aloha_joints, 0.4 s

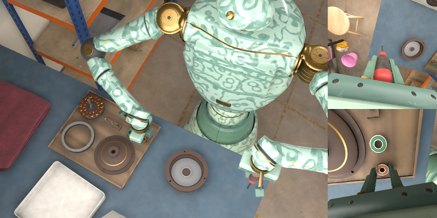R joints 60 58 -89 117 84 -87 -1, 351 -255 27, 0 0 -100, -100 0 0, 30. L joints 94 42 -71 111 146 -136 -60, 432 185 322, 0 0 -100, 0 -100 0, 29. Torso joints 364. Base. Camera 855 114 1545, -39 -20 -90, -40 92 -4
[1.635, 0.738, -1.242, 1.932, 2.552, -2.378, -1.046, 0.26, 1.041, 1.008, -1.553, 2.050, 1.470, -1.524, -0.009, 0.28, 0.364, 0.000, 0.000, 0.000]

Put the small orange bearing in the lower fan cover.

[1.635, 0.737, -1.242, 1.931, 2.552, -2.379, -1.047, 0.17, 1.063, 1.022, -1.546, 2.076, 1.504, -1.551, 0.003, 0.01, 0.364, 0.000, 0.000, 0.000]
